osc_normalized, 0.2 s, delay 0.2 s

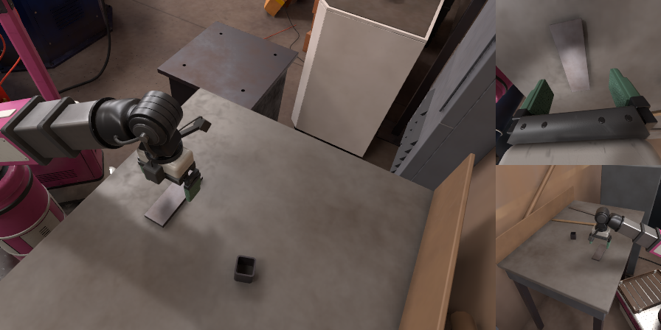R 263 548 74, 1 2 -100, 70 71 3, 94. Camera 665 564 656, -56 21 -80, 26 96 6

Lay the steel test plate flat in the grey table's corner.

[0.000, -0.003, 0.002, 0.000, 0.000, 0.000, -1.00]
